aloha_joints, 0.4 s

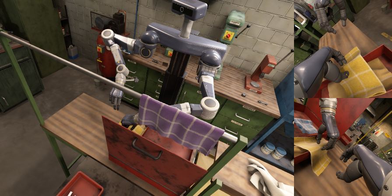R joints 79 88 -117 126 16 -31 71, 445 -207 136, 29 10 -95, 90 32 31, 36, tips 15 21 124, 24 72 126, 6 72 125, -10 41 66, -21 39 60. L joints 12 80 -99 64 114 -49 -51, 507 -81 78, -1 -3 -100, 1 100 -3, 23, tips 15 -28 124, 23 -66 126, 6 -66 126, -10 -40 66, -22 -39 59. Torso joints 617. Base. Camera 1052 180 873, -71 -24 -66, -44 89 15
[0.201, 1.389, -1.730, 1.117, 1.998, -0.853, -0.892, 0.24, 0.015, -0.028, 0.124, 0.023, -0.066, 0.126, 0.006, -0.066, 0.126, -0.010, -0.040, 0.066, -0.022, -0.039, 0.059, 1.381, 1.543, -2.041, 2.200, 0.284, -0.541, 1.232, 0.38, 0.015, 0.021, 0.124, 0.024, 0.072, 0.126, 0.006, 0.072, 0.125, -0.010, 0.041, 0.066, -0.021, 0.039, 0.060, 0.617, 0.000, 0.000, 0.000]

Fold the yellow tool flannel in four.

[0.192, 1.343, -1.729, 1.088, 1.978, -0.838, -0.920, 0.24, 0.015, -0.028, 0.124, 0.023, -0.066, 0.126, 0.006, -0.066, 0.126, -0.010, -0.040, 0.066, -0.021, -0.039, 0.059, 1.381, 1.537, -2.044, 2.198, 0.278, -0.541, 1.231, 0.37, 0.015, 0.021, 0.124, 0.024, 0.073, 0.126, 0.006, 0.072, 0.125, -0.010, 0.041, 0.066, -0.021, 0.039, 0.059, 0.619, 0.000, 0.000, 0.000]
